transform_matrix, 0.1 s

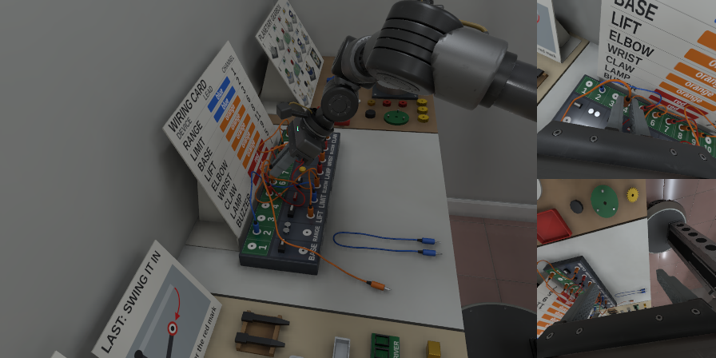R 381 -392 244, 0 42 -91, -100 0 0, 100. L 669 35 161, 63 16 -76, 25 -97 0, 11. Base. Camera 469 762 739, 23 -75 -63, -97 -23 -8
right matrix: 0.002 -1.000 -0.002 0.381 -0.906 -0.003 0.423 -0.392 -0.423 0.001 -0.906 0.244; gripper: 0.100
left matrix: 0.735 0.251 0.630 0.669 0.190 -0.968 0.164 0.035 0.651 -0.001 -0.759 0.161; gripper: 0.011
base: 0.000 0.000 0.000

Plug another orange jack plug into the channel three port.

left matrix: 0.681 0.268 0.681 0.684 0.189 -0.963 0.191 0.027 0.707 -0.001 -0.707 0.159; gripper: 0.000
